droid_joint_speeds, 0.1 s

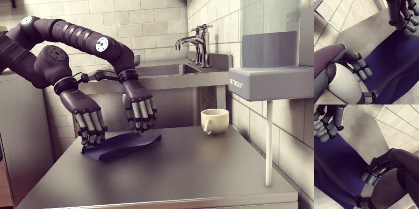R joints -80 57 -51 109 -19 35 92, 556 24 42, 0 0 -100, 79 -62 0, 32, tips 15 18 140, 21 66 141, 4 65 141, -13 66 136, -27 69 121. L joints 22 42 41 89 -25 40 -41, 673 124 41, 0 0 -100, -48 88 0, 31, tips 15 -19 140, 21 -65 141, 4 -65 140, -13 -66 136, -27 -68 121. Torso joints 323. Camera 751 -675 281, -1 98 -21, 100 -1 -7

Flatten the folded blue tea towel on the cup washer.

[0.25, -0.38, 0.18, -0.10, 0.09, 0.19, -0.29, 0.71, 0.000, 0.000, 0.000, 0.000, 0.000, 0.000, 0.000, 0.000, 0.000, 0.000, 0.000, 0.000, 0.000, 0.000, 0.000, -0.32, 0.01, -0.15, -0.28, -0.13, 0.49, 0.27, 0.72, 0.000, 0.000, 0.000, 0.000, 0.000, 0.000, 0.000, 0.000, 0.000, 0.000, 0.000, 0.000, 0.000, 0.000, 0.000, 0.000]
